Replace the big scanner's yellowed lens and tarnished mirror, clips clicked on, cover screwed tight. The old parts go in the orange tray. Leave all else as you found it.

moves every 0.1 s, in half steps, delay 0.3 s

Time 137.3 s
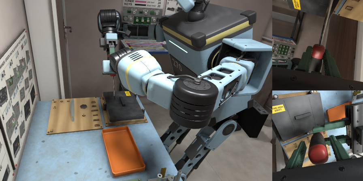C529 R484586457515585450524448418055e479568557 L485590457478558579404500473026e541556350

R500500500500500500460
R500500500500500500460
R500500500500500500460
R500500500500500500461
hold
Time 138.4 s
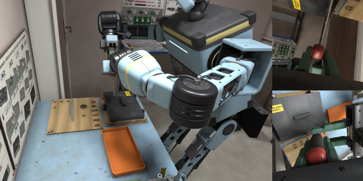C529 R484587457514585450524448418029e479568556 L485590457478558578404500473026e541556350

hold
L504490489
L511474467
L517464445499502504500
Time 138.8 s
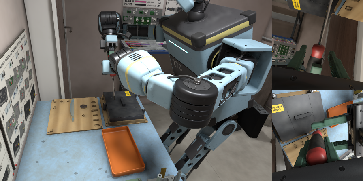C529 R484587457514585450524448418029e479568557 L485590457478558578404500473050e541557350

L522462430494508511500
L525476425484520522500
L529498426471536537500
R500500498505508495500 L531518432463548547500e540494477
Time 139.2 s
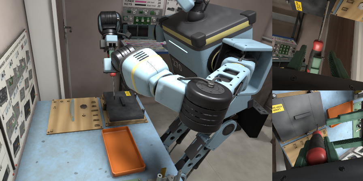C529 R484587457514585450524448418029e479568557 L487584449478558578403498474050e547556346

R497500495514526489500 L530526437461552549500
R496498489525542482500 L528528439460554545500
R497498484530556479500 L528530439462558543500
R496498482533564481500 L526528441464560540500
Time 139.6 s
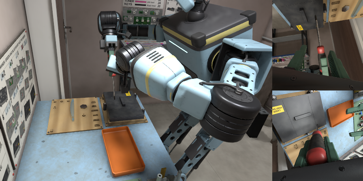C529 R484587456514586452519450416029e479568556 L493584433480568570405468504050e557555339

R494498483533566483500e490454443 L526528441466562540500
R495496485534568487500 L528526441465564536500
R495494485533570491500 L528528439464566534500
R495496485529570494500 L528528439466568532500
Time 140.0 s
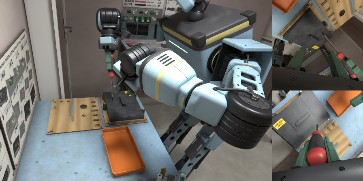C529 R483587453509594468475471408029e476562546 L499590420484580558432449552050e564555336

R494496483528570496500 L528526441469568527500
R495496485525564501500 L528526441468570523500e529496490
R496496489519552502500e507456458 L528526439470572521500
R497498495513534501500e507458476 L528526439469574519500
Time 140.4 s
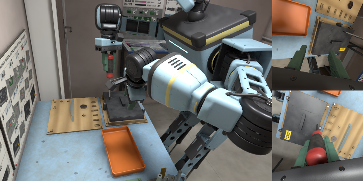C529 R482586450504599488430494428029e475552533 L505596407488589543480455587050e570556334

R500496498 L528524439471576516500
L528524441472576512500
R500500500 L528526439473576510500
L528526439475576505500
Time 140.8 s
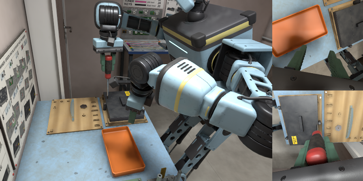C529 R481586448500600500411500455029e476544524 L511602394492596527535477591050e576556332

L528524439476576503500
L525520446478570501500e520496498
L520518457481556498500
L512510471487538499500
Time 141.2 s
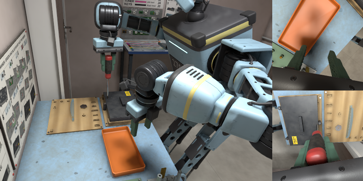C529 R481586448500600500411500455029e476544524 L517607381497599511580496560050e582558331

hold
L502500498
L500500500
hold
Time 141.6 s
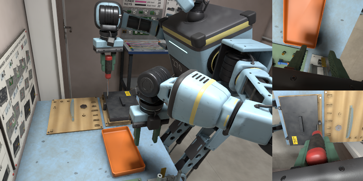C529 R481586448500600500411500454029e476544524 L521610372500600500596500528050e586557330

R500500500502524502500
R502500498502566502500
R504500497502596500500
R502500500502604500500
R500500502500604500500
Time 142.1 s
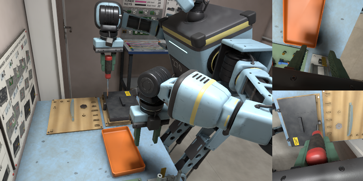C529 R481586448500600501406500467029e477543524 L521610372500600500596500528050e586557330

R502502502500606498500e503484504
R502502502500606498500
R502500500500606498500
R502502500500606498500
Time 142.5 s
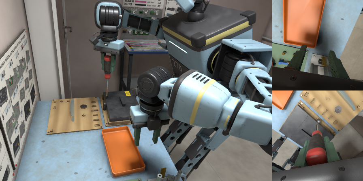C529 R481586448500600502409499542029e477542524 L521610372500600500596500528050e586557330

R502500498500606500500
R502500498500606500500
R502500498500604498500
R502500498500606498500
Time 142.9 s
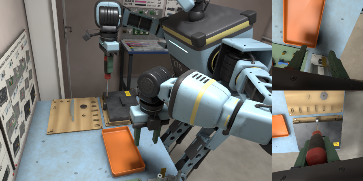C529 R482586448502600501466500594029e477539525 L521610372500600500596500528050e586557330

R500502498500608498500
R499502496500606498500e504480501
R500500498500604498500
R500498498500582500500
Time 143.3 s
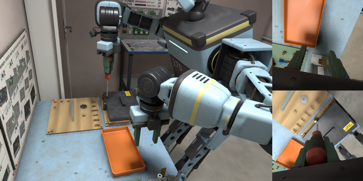C529 R482587447502600499543500590029e478536525 L521610372500600500596500528050e586557330

R500500498500542500500
hold
R500500500
hold
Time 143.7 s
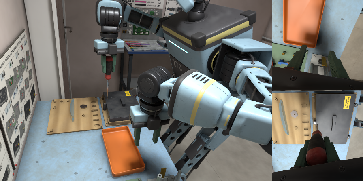C529 R482587447500600498589501546029e479533526 L521610372500600500596500528050e586557330

R494504499
R483514497
R481520496
R489516498
R498512500
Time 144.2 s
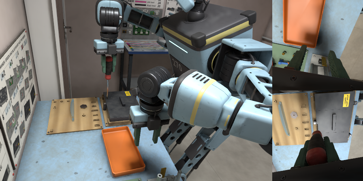C529 R481587447501600498590500544029e479533525 L521610372500600500596500528050e586557330

R502514500
R500512500
hold
hold
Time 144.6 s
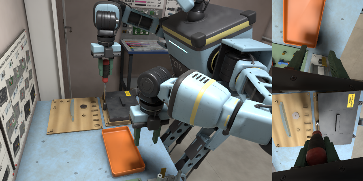C529 R479591446501600498590500544029e478535525 L520610372500600500596500528050e586557330

hold
R500504502500452502500
R500506502500402502500
R501506504501382504500
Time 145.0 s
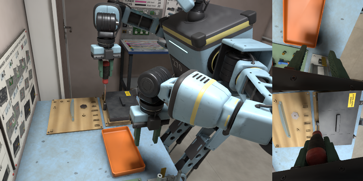C529 R479592446501600498590500544029e478536525 L521610372500600500596500528050e586557330

R499506504501380504500
R496506503500382502500
R496506503502380502500e499508494
R496506503501378504500
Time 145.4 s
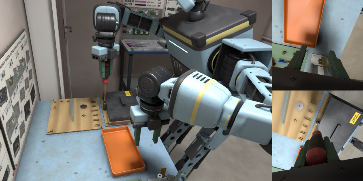C529 R479592446501600498551501586029e477538525 L521610372500600500596500528050e586557330

R496504503501378504500 L500500500
R496504503501380504500
R496504501500380502500
R496504501500380502500
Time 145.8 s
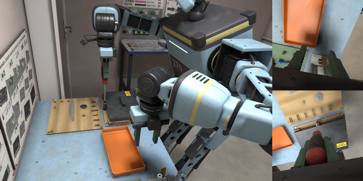C529 R479592447502600500467501594029e477541525 L521610372500600500596500528050e586557330

R496504499500380502500
R496504499500380502500
R496504499498380502500e500502498
R498504498498380502500
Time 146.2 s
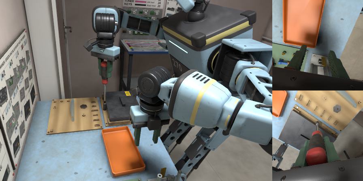C529 R479592447501600502406501534029e477544524 L521610372500600500596500528050e586557330

R498504498498380502500
R497504496500380502500
R499504496500380502500
R500504498500380502500
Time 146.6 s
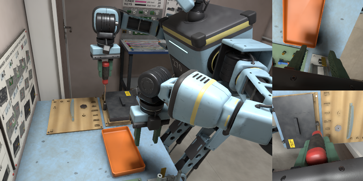C529 R478592447500600502414501449029e476545523 L521610372500600500596500528050e586557330

R500504498500380502500
R500504498500378500500
R502504498500380500500
R502504500500380502500e499504504
